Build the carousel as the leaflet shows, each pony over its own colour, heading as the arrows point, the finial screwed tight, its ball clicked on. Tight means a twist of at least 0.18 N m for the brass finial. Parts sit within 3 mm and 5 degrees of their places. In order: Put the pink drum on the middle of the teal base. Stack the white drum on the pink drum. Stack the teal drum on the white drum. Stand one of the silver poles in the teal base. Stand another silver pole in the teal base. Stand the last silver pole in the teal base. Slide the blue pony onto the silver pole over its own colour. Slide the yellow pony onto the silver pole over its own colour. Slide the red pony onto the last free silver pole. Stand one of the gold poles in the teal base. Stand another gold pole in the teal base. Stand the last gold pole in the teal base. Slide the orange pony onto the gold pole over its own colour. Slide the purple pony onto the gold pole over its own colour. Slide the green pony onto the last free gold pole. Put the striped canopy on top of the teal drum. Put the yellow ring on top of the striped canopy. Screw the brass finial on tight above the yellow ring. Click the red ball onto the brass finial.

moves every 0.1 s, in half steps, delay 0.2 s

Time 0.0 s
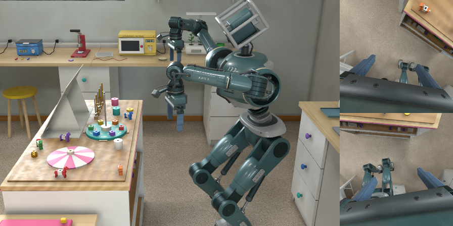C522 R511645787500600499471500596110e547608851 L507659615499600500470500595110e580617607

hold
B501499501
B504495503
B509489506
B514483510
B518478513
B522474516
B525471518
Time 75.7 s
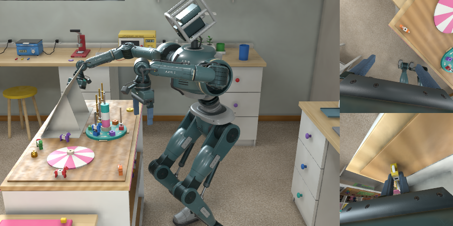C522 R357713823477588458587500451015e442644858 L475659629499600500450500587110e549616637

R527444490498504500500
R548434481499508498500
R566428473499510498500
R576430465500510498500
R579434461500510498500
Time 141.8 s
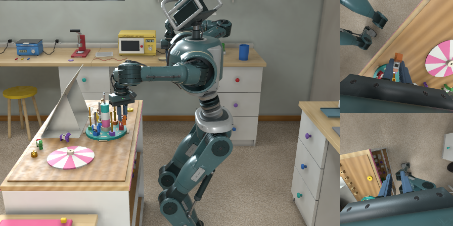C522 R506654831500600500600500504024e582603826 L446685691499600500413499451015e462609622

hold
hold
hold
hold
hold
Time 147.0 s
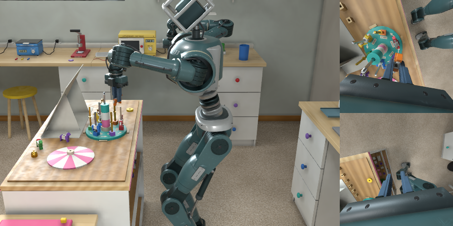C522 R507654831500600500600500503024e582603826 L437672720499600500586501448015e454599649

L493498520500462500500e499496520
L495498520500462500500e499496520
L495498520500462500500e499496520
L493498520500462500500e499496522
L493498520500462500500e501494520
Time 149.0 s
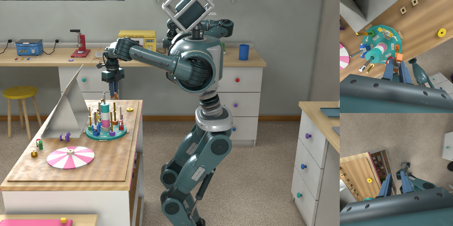C522 R507654831500600500600500503024e582603826 L431673741500600501565500576015e455598673

L498516504500476500500
L500520502500488500500
L502520500
L502514500500500500500
L500506500
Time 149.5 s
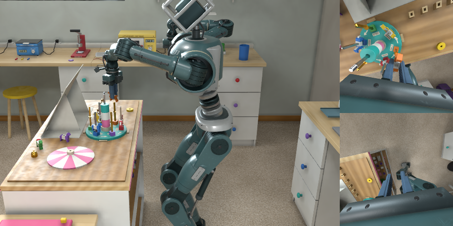C522 R507654831500600500600500503024e582603826 L431678742500600501550500586015e455600675

hold
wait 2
L502510500
L502520498
L500522498
L498520500
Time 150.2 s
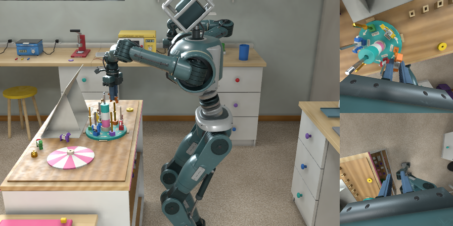C522 R507654831500600500600500503024e582603826 L431680742500600501550500586015e455601675

L500524500
L502530500e499512508
L502538500e500512504
L502542500502500502500
L502538498
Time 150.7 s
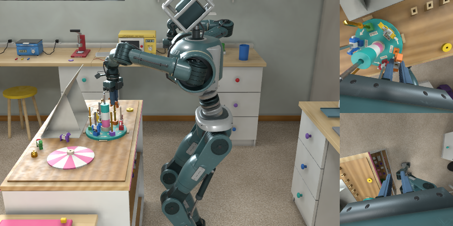C522 R507654831500600500600500503024e582603826 L431688742500600501550500586015e454605676

L502530498500500502500
L500520500
L500514500
hold
hold
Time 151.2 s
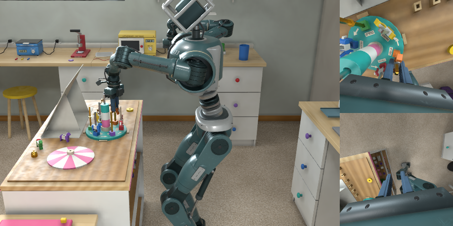C522 R507654831500600500600500503024e582603826 L431695742498600501550500586015e453608677

L500504500
hold
L502504500500500500515
L502502500
L500496500
L500474500
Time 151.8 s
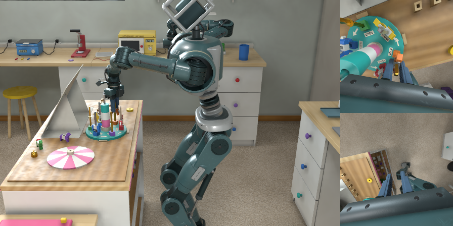C522 R507654831500600500600500503024e582603826 L431695742498600501550500586026e453609677

L500450500
L498424500e507454488
L496404498e511442487
L498394500e513442485
L498396498502498502500e513446483
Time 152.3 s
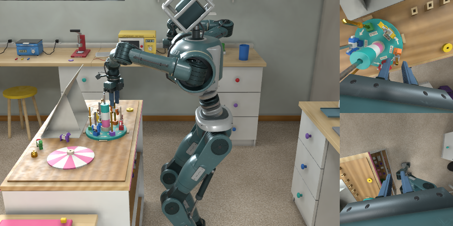C522 R507654831500600500600500503024e582603826 L431680741498600502550500586030e455600674

L483408489504496506500e512452475
L466426476505496510504
L443464458505496512500
L426500445507494514500
L418530437507494514500
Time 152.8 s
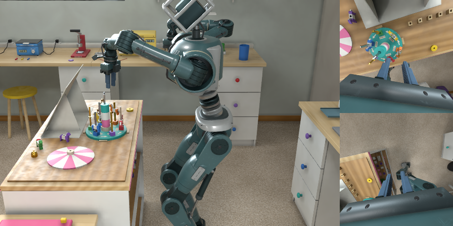C522 R507654831500600500600500503024e582603826 L425659737492600505548500588034e457589667

L418546437507494516500e491522454
L418556439507494516500e491528460
L420558439507494516500e490534463
L420558439507494516500e490538467
L420556437507494516500
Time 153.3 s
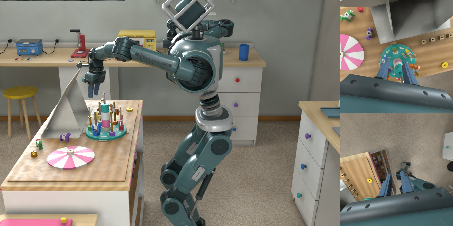C522 R507654831500600500600500503024e582603826 L403671721478597510543500590034e455596655

L420558439507492518500
L420560441507494518500
L424562443507494516500
L430562446505494516500
L445560457505494514500e496544498
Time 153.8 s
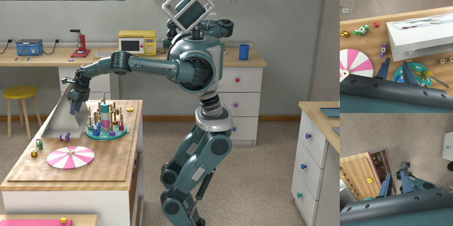C522 R507654831500600500600500503024e582603826 L380688703463592515537500593034e452609648

L460554470505496512500
L477540485503498508500
L490528495500498504500
L498514500
L500504500
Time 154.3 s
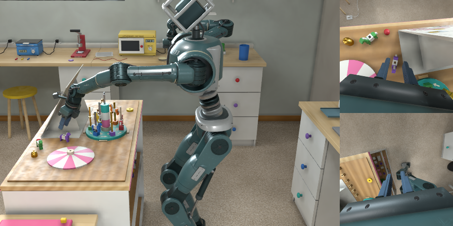C522 R507654831500600500600500503024e582603826 L373699698456588516535500594034e452619648

hold
hold
L500500500
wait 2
L500520500
L500540502500500502500
L500552504
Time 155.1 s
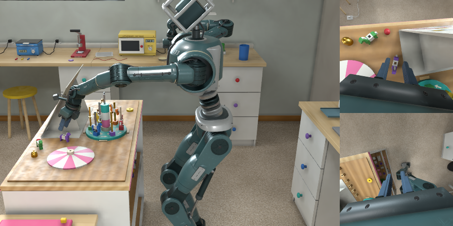C522 R507654831500600500600500503024e582603826 L373702698456588516535500594034e452620649

L498550502502500500500e504544506
L498540502e502544506
L500528500
L500512500500500502500
L500504500
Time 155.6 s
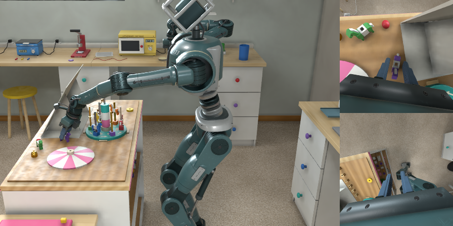C522 R507654831500600500600500503024e582603826 L373712698456588517535500594034e452630651

hold
L500500500500500500473
hold
hold
hold
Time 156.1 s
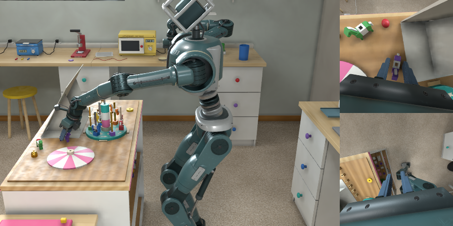C522 R507654831500600500600500503024e582603826 L373712698455588517535500594025e452630651

hold
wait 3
L500486500500498500500
L506468498500494500500
L525450488500484500500
L549438479500474500500e505436448
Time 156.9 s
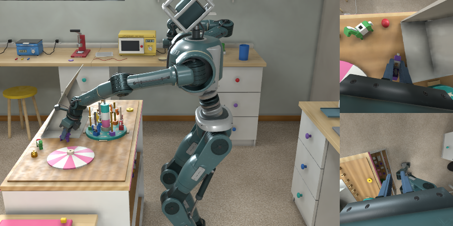C522 R507654831500600500600500503024e582603826 L373710698455588516534500594015e452627650

L570432473500466500500e512424443
L584432473500462498500
L595436478500462498500
L597438488500462498500
L598440502500462498500e515440489
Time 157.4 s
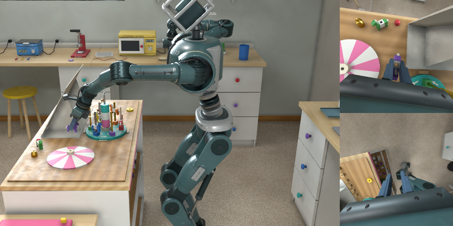C522 R507654831500600500600500503024e582603826 L391692692452588503505499600015e455609637

L597442514498460498500e509446509
L594444530498460500500e504452530
L591448544500462500500e499460546
L586456555500464498500e496466560
L580468559500464498500
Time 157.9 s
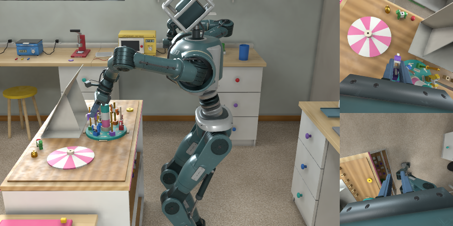C522 R507654831500600500600500503024e582603826 L414679696453588488474499597015e457595640

L561492548498472498500
L540512534500480498500
L519526517500488500500
L506526506500496500500
L500516500
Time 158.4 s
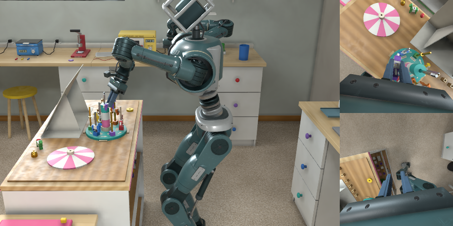C522 R507654831500600500600500503024e582603826 L430676707458588477451499587015e455594654

hold
L500502500
hold
hold
hold
